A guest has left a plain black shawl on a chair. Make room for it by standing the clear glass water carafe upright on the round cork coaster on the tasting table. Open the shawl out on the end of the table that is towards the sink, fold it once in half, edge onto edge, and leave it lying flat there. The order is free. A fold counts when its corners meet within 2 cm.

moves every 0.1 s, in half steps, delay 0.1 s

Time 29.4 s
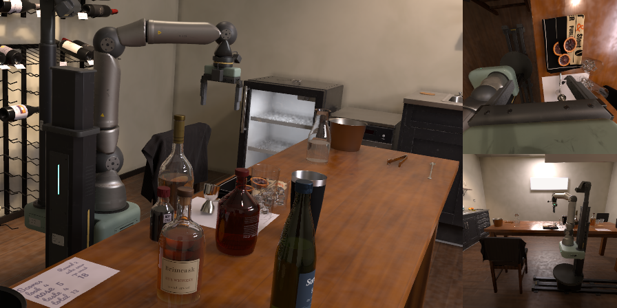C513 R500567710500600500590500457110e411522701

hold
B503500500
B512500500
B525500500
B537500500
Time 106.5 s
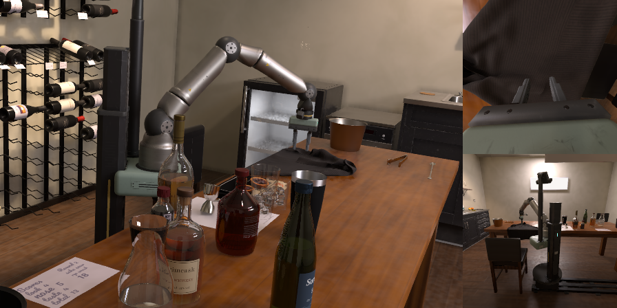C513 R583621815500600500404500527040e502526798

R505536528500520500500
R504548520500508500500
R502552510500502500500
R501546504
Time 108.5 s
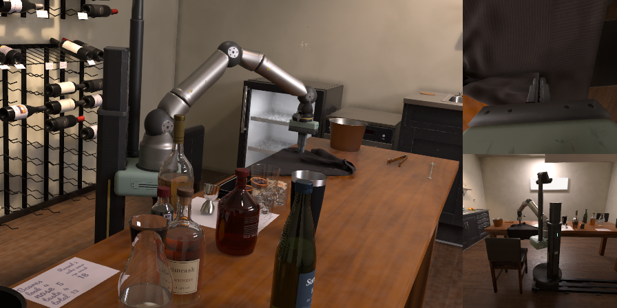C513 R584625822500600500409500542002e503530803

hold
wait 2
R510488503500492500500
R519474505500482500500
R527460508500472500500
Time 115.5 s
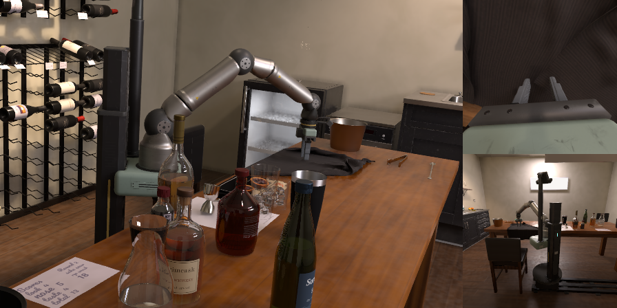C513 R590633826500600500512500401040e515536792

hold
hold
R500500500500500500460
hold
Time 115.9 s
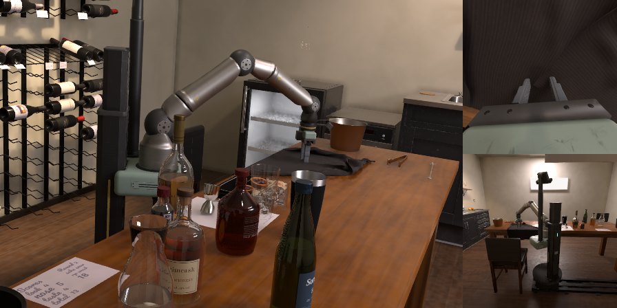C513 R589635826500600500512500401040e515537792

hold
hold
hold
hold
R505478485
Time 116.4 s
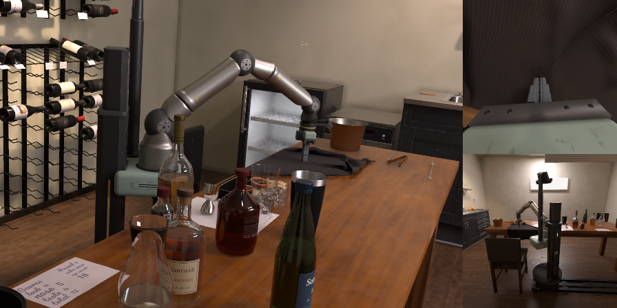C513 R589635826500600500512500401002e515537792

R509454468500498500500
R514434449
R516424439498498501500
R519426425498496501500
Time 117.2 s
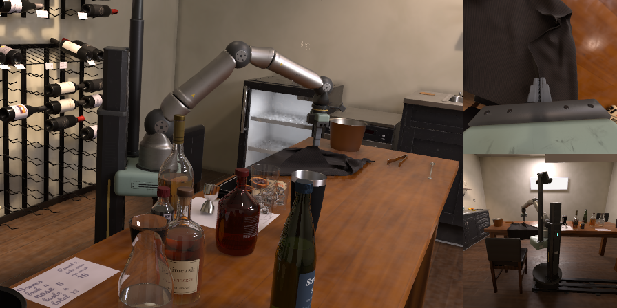C513 R596611798500600500517500401002e512528779

R527472396500494500500
R529480396498494501500
R528488394500494500500
R528498394500494500500
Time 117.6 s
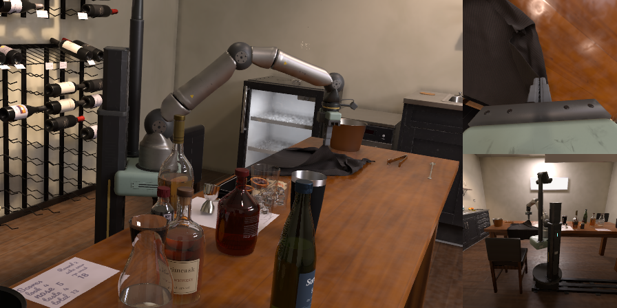C513 R602605775500600500522500402002e514529769

R528506394500494500500
R529520396
R527528396499496498500
R526536399499494498500
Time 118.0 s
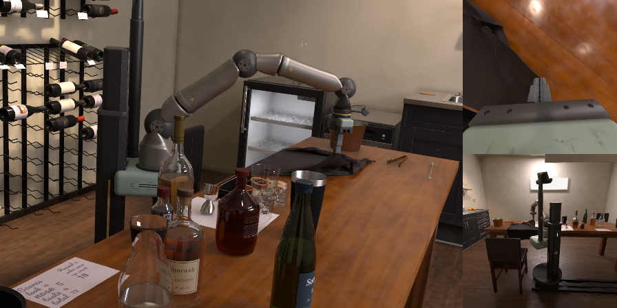C513 R608608752500600500525500403002e519534759

R527540401500494500500
R527544401500494500500
R526546403
R523546413497496499500
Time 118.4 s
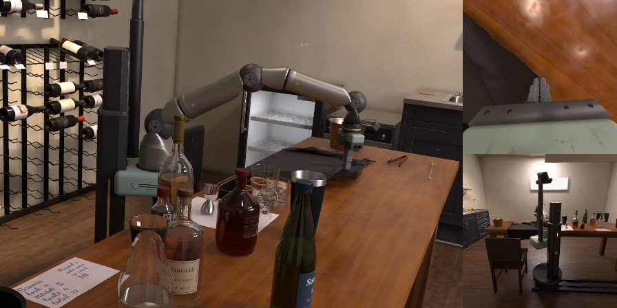C513 R614617729500600500529500404002e525545748

R519544425
R516544439499496498500
R514544449
R512542461
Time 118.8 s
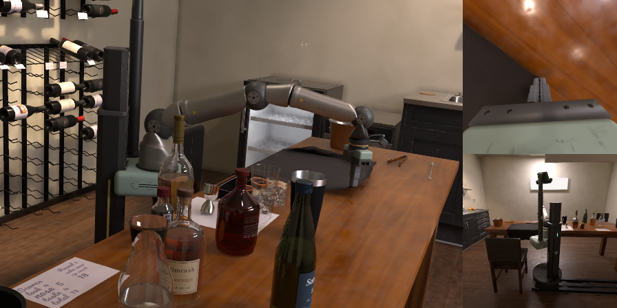C513 R618627714500600500532500405002e530559740

R509534468500500500533
R505520481
hold
hold
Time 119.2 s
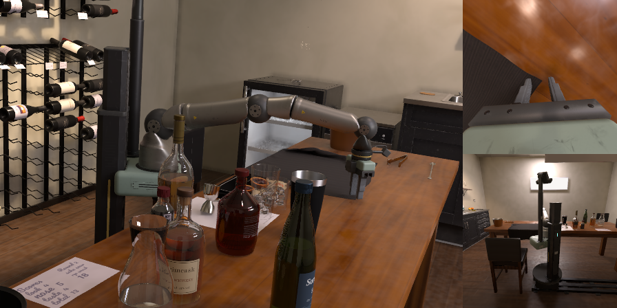C513 R619633708500600500532500405035e533570736

R501496502
R500478500
R500458500
R501446504
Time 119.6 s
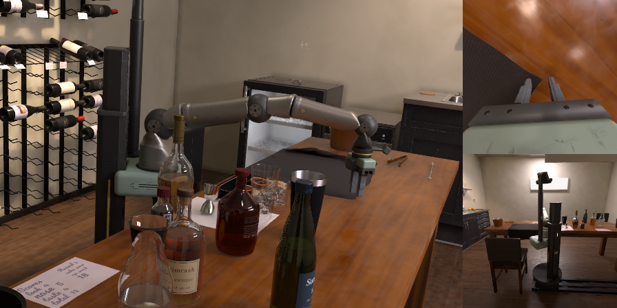C513 R619629708500600500532500405035e533569736

R502446510
R504450520500506500500
R509456533501514497500
R513466553502524495500
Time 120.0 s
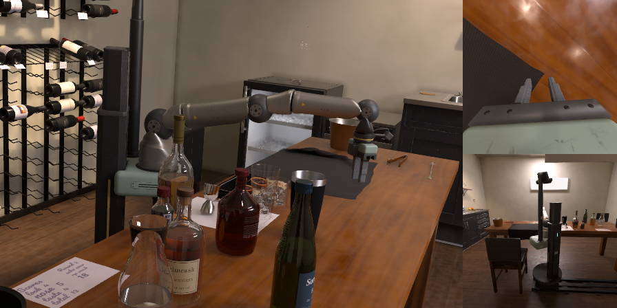C513 R620618711501600500529500404035e533569737

R515470569501530493500
R518470577501532493500
R521472578501532493500
R521472578501532493500
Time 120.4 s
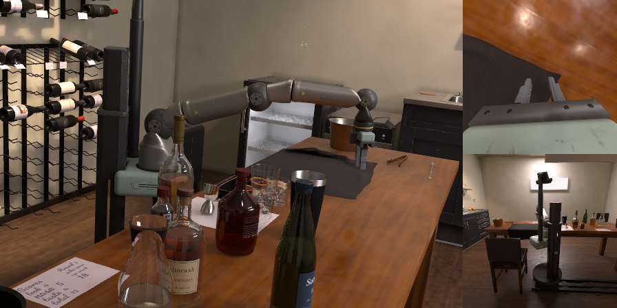C513 R624611727506600500507500400035e532561744

R519472579501532493500
R517474573501530493500
R515476565501526493500
R514482550502520495500
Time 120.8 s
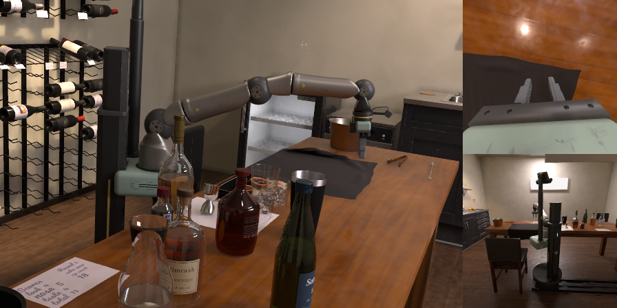C513 R628605743511599499483501401035e532556754

R510488535500514496500
R505494517501508497500
hold
hold
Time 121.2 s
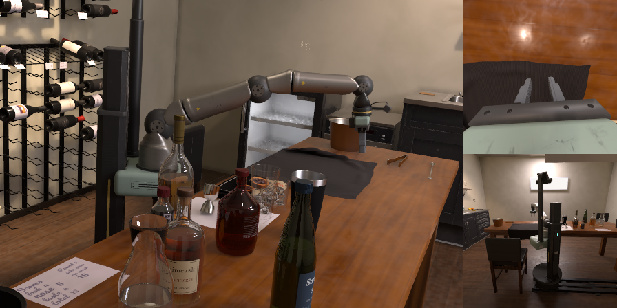C513 R630603750514599499474502403035e532556758

hold
R499514518500498500540
R500528537498496501540
R501540556498494501540
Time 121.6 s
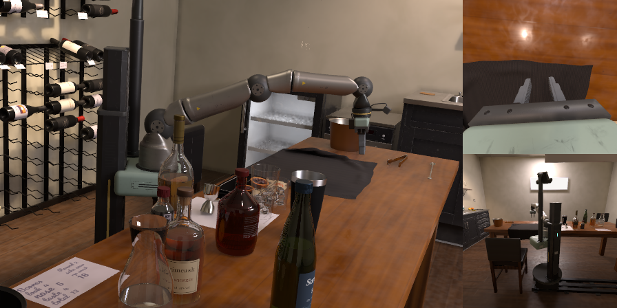C513 R630605752514599499475502403052e532555759

R500552565498494501540
R500554569497494499534
R500556569497492499500
R500554558
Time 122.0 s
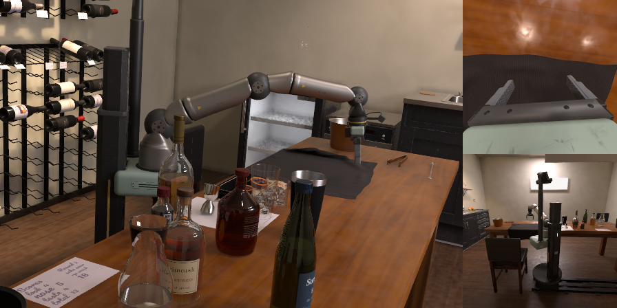C513 R630615764514599498479501402110e532554766

R499554541500496500500
R500552522500496500500
R500552511
R500546504500500500500
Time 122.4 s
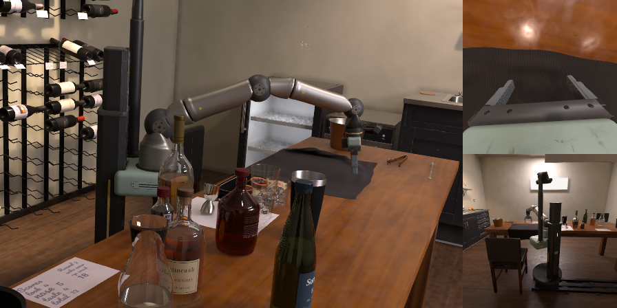C513 R630628774514599498483500401110e533556770

R501538502
R500522500
hold
hold
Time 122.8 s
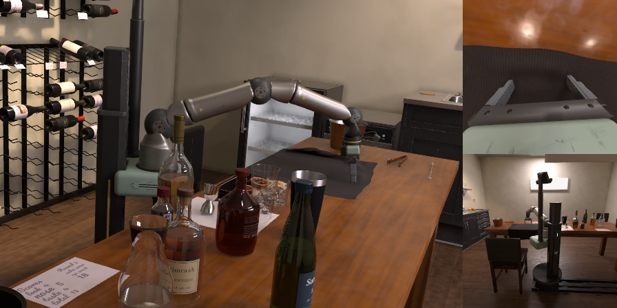C513 R630635775514599498483500402110e534559771

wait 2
R500502500
R500504500
R500506500
hold
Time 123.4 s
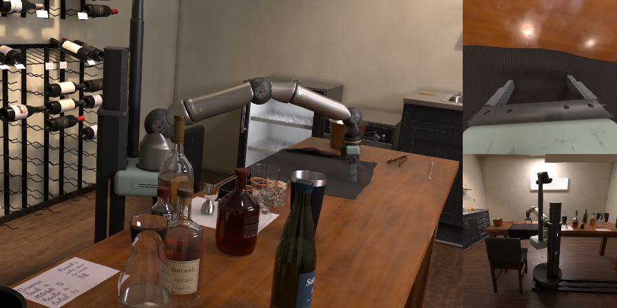C513 R630635775514599498483500402110e534559771

R500506500
R503506497499500498500
R515506483499500492500
R528504469498502484500
R539504463496504480500
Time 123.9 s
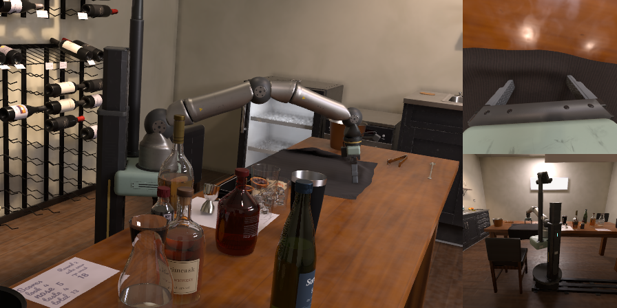C513 R632635773517599497483500402110e533558771

R543504468496502480500
R546504470496502480500
R547506472495502478500
R547506472495502478500
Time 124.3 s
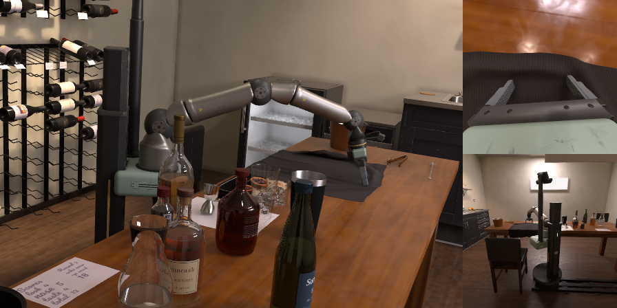C513 R640635766531595494481500402110e534559769

R547506472496502480500
R549506472496502480500
R547506472495502478500
R547506472495502478500
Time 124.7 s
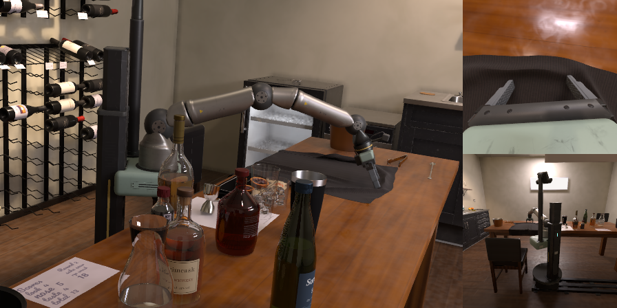C513 R651634760546588490479500402110e536563767

R548504474495502478500
R548504474495504478500
R548504474496504480500
R547504472494502481500
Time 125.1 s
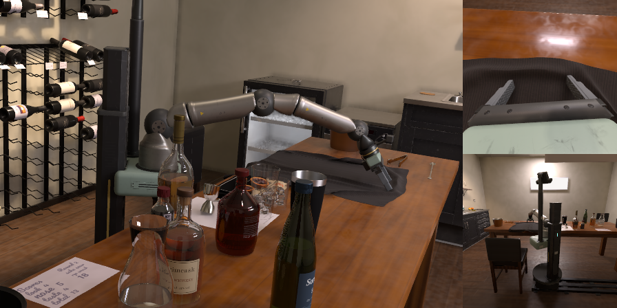C513 R661634755559579486477500403110e537569767

R543504474494502481500
R528504484497500488500
hold
R503506497499500498500
